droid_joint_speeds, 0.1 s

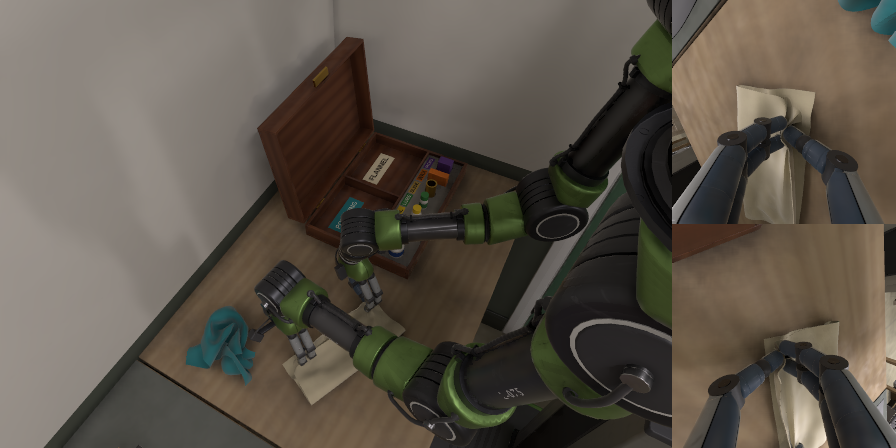R joints -28 5 78 -11 -74 -128, 407 -18 29, -41 16 -90, -84 33 44, 0, tips 0 -9 146, 12 3 148, -12 4 148. L joints -10 9 73 4 -68 163, 472 160 29, -39 20 -90, 80 -40 -44, 0, tips 0 8 146, 12 -5 148, -12 -5 147. Torso joints 791. Base. Camera 190 446 983, 33 -52 -79, -87 -50 -3

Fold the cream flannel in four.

[0.01, 0.02, -0.01, 0.00, -0.01, -0.01, 1.00, 0.000, -0.013, 0.009, 0.000, 0.022, 0.003, 0.000, 0.017, 0.006, 0.01, 0.02, -0.02, 0.00, 0.00, -0.01, 1.00, 0.000, 0.028, 0.000, 0.000, -0.027, 0.001, 0.000, -0.020, 0.004, 0.000, 0.000, 0.000, 0.00]
